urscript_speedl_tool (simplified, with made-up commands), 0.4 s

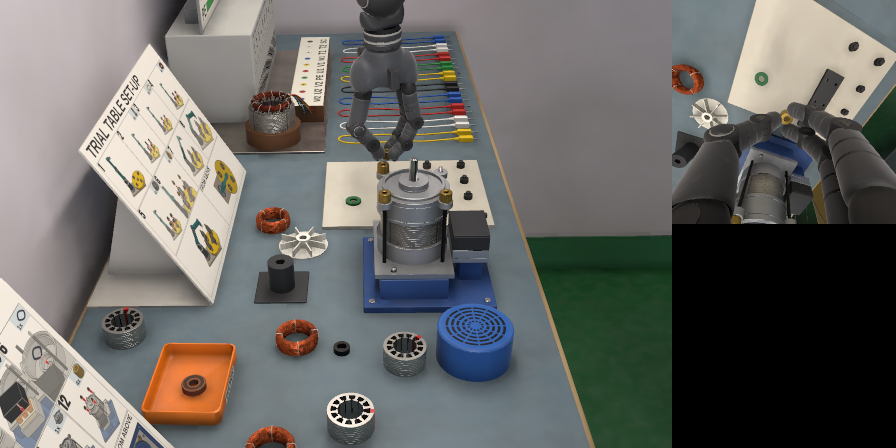R 67 598 1202, 3 100 1, 94 -3 33, 2, tips 0 -14 176, 15 13 179, -15 8 177. Base. Camera 727, -2 53 85, 100 3 0

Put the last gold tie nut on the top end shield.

speedl(in_tool([-0.159, 0.015, -0.136, 0.00, 0.06, -1.91]), a=5)
rq_move(255)
set_thumb([0.000, 0.003, 0.000])
set_index([0.000, -0.003, 0.000])
set_middle([0.000, 0.000, 0.000])
set_base([0.000, 0.000, 0.000])
